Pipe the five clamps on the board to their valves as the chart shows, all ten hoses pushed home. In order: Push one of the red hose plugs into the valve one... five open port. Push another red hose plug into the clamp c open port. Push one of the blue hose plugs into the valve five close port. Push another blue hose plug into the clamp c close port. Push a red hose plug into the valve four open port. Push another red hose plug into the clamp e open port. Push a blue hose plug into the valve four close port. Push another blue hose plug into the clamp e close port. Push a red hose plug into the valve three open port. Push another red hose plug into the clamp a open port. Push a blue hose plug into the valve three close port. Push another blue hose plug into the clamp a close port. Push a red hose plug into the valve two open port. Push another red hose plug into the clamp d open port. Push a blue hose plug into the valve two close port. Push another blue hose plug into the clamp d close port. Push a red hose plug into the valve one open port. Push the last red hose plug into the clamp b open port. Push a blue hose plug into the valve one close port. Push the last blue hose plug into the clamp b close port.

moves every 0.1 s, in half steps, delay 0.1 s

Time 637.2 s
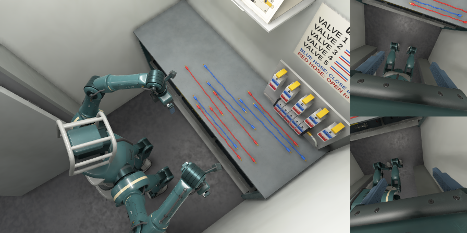C569 R494741274500600501560500420110e448722226 L460747363500600500560500420110e390717370

hold
R500496500 L500496500
R500484500e500484500 L500484500e500484500
R500470500e501468498 L500470500e500466500
R500458500e500458500 L500456500e500458500
R500448500e499454506 L500448500e504460497
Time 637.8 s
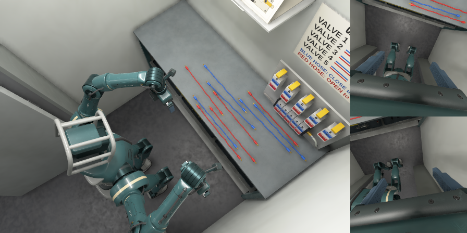C569 R494735274500600501560500420110e448716226 L460740363500600500560500420110e390711370

R500450500e499454506 L500450500e504460497
R500458500e500458500 L500458500e500460500
R500460500e501460498 L500460500e500460500
R500458500e500460500 L500460500e500460500
R500460500e500460500 L500460500e500460500
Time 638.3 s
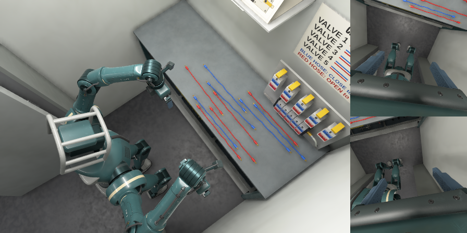C569 R494722274500600501560500420110e448704227 L460728363500600500560500420110e390700369

R500462500e501460498 L500462500e499460502
R500464500e499462497 L500464500e499458502
R500470500e501464494 L500470500e496458503
R500484500e501476494 L500484500e495470502
R500496500
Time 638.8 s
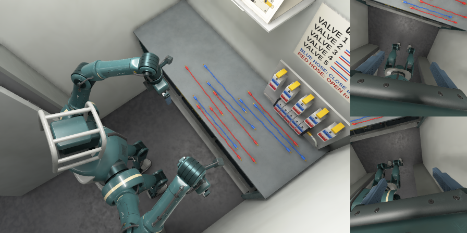C569 R494714274500600501560500420110e448695226 L460720363500600500560500420110e390690370

hold
hold
hold
hold
B500502494
B499508480
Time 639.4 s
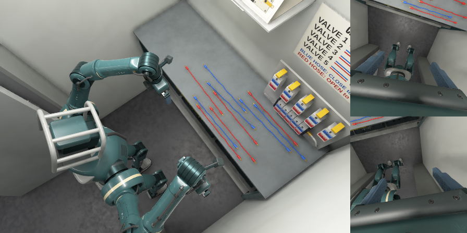C569 R494714274500600501560500420110e447695226 L460720363500600500560500420110e390690370

B499515463
B499520449
B499523442
B498523442
B498520449
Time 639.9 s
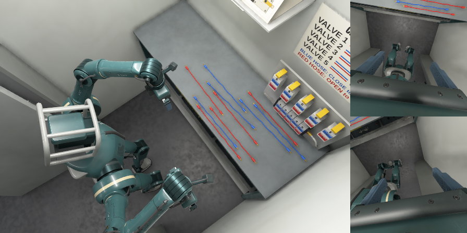C569 R481714262500600501545500411110e425695222 L463720355500600500546500411110e395690374

B499514462
B500507480
hold
hold
hold
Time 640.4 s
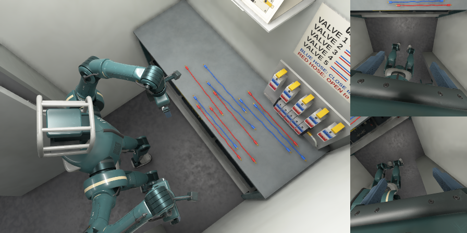C569 R473714256501600501537500407110e416695221 L464720350500600500537500407110e398690375

hold
hold
hold
R500500500500500500460 L500504498500500500460
R500500500500500500460 L505518495496502501460
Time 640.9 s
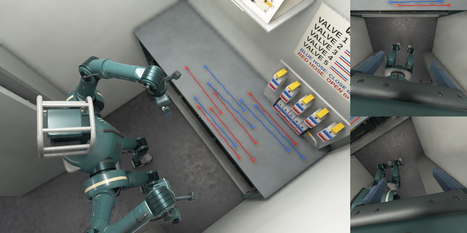C569 R473714256500600500537500407107e416695221 L464720350500600500537500407108e398690375

R500500500500500500460 L511536488492502500460e512510527
R500500500500500500460 L521568480485504501460e520518539
R500500500500500500460 L531596472477508501460e528522539
R502500500500500500460 L533616462472510504460e535532538
R502500500500500500460 L528626455469508503460e542540540
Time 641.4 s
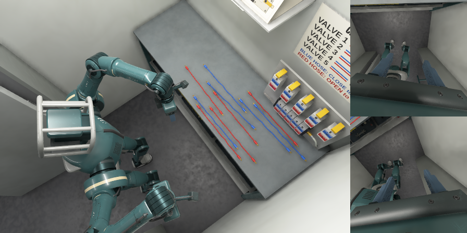C569 R473714256501600501537500407062e416695221 L470741343498599484532485406063e404695384

R500500500500500500460 L520628445465506503460e540546543
L506622436458502503500e540550543
L489612426454498506500
L479602418451492508500
L470584414446486511500
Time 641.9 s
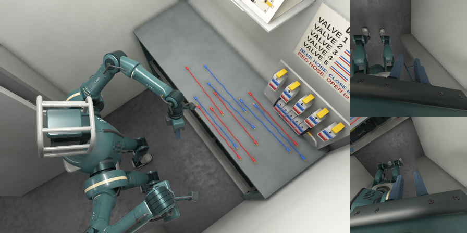C569 R473714256501600501537500407022e416695221 L471774325494585447533452419023e415710397

L464562412442480514500
L462536420440472520500e523586554
L466512431442466524500e514592556
L476488450443462528500e506594557
L487472466446462533500
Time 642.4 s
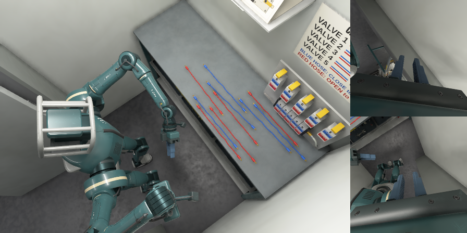C569 R473714256501600501537500407022e416695221 L462782304502543410561428467023e420734412

L499466485449460536500
L508466502453460539500
L518464520456460544500
L525464534457460546500
L529470545459462546500
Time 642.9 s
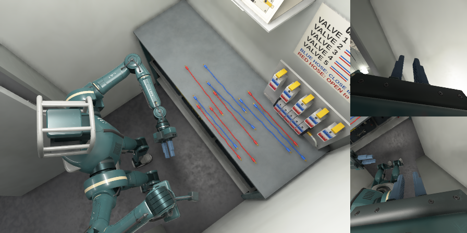C569 R473714256501600501537500407022e416695221 L465773306531507405586455524023e414761425

L533476556459462546500
L535484567459464548500
L534492577461464549500
L537500586461466549500
L535506592458466550500e440572512
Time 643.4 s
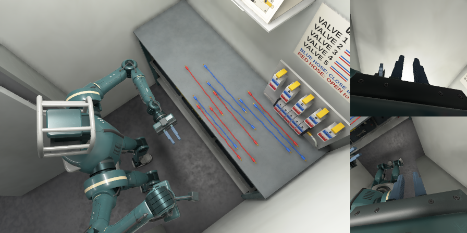C569 R473714256501600501537500407022e416695221 L474769326562495422578512561023e400783431

L531512595458466550500e439566507
L525518600458468550500e439554507
L518526604459468548500
L512534607457468548500
L507536610455468547500
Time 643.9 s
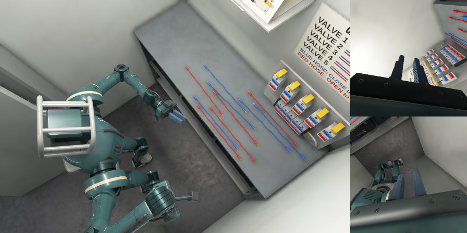C569 R473714256501600501537500407022e416695221 L479776354584503446538568563023e382796434

L504538611455468547500e437520509
L496538612455466546500e439516507
L488540610455466546500e440504513
L479540608454466543500e437494517
L468538608452464541500e435486519
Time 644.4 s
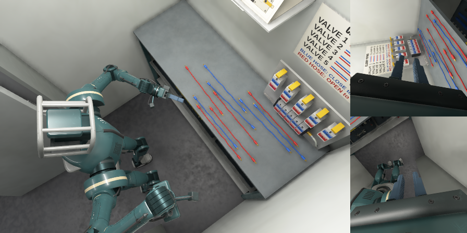C569 R473714256501600501537500407022e416695221 L476786385592523469486595529023e364798437

L463536605450464540500e434478520
L461534602450464540500e438468521
L458528597451462538500e442460520
L452518590451462536500e445454519
L445510582450460534500
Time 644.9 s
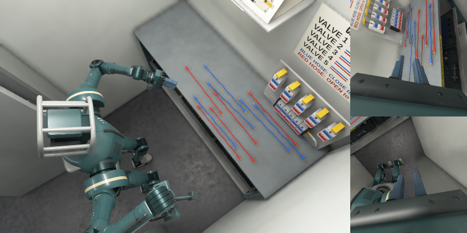C569 R473714256501600501537500407022e416695221 L464794412588546485452583472023e347788443

L443502574450460532500
L443494563448460532500
L445486554448460534500
L451474538448460534500
L454464523448460532500
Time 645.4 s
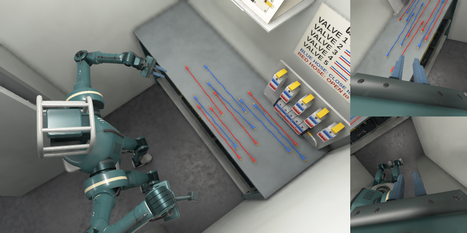C569 R473714256501600501537500407022e416695221 L448791428575565490455540420023e334770447

L459460510453464529500
L465462503458470524500
L475470501468478517500
L486482499479486512500
L494490499
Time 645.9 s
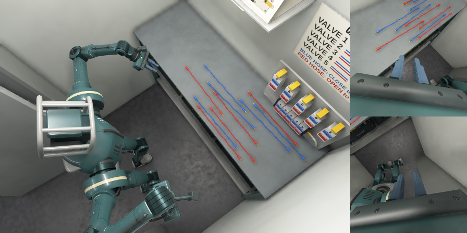C569 R473714256501600501537500407022e416695221 L440783429565574483474501403023e333763447

L498498500498498502500
hold
hold
hold
Le506520499
Le517544498
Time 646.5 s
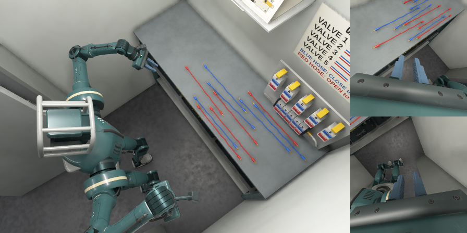C569 R473714256501600501537500407022e416695221 L440782429565574483475500403023e333765447

Le519554496
Le522554494
Le520546494
hold
hold
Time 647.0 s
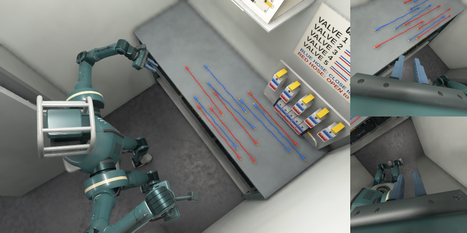C569 R473714256501600501537500407022e416695221 L440782429565574483475500403023e338777446

hold
R500502498
R505510489501502496500
R511520476502504492500
R516532463503506488500e487524466
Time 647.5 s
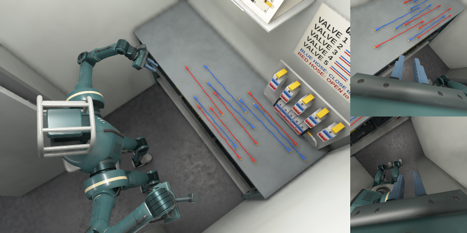C569 R474716253503600501535500406022e416697218 L440782429565574483475500403023e338777446

R522548456505506485500e481534457 L500500500
R528562455506504483500e481548447
R532574458509502479500e485564439
R489492485502500500500e501494506 B500500500
B499499500
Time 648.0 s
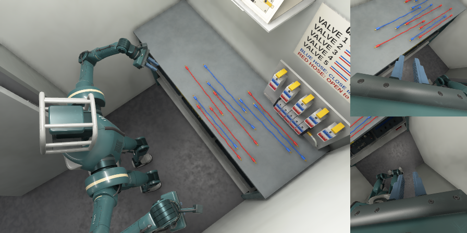C569 R480725248512599503532499405022e413704211 L441784432565574482475499403023e338777446

R486490489502500502500
hold
hold
R494498490
R497498495
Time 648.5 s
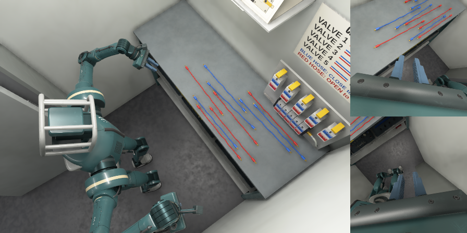C569 R480724248510599503532499405022e414702212 L440783430565574483475499403023e338777446

R502500502
R505500507
hold
hold
hold
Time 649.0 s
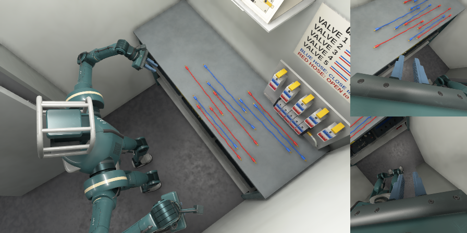C569 R480724249511599503532500405022e415701213 L440782429565574483475500403023e338776446

hold
E499500
E486495
E461485
E429473
E398461
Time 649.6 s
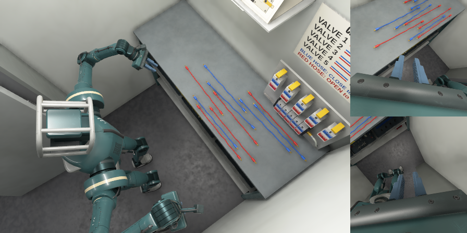C569 R480724249511599503532500405022e415701214 L440782429565574483475500403023e338777446

E373452
E359447
E357446
E366450
E387457
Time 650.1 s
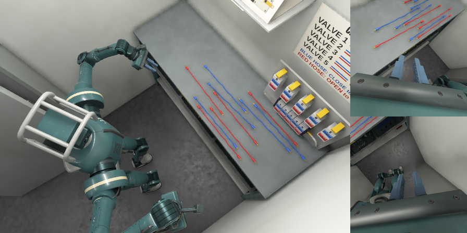C569 R480724249511599503532500405022e415701214 L440782429565574483475500403023e338777446

E417469
E452482
hold
hold
hold
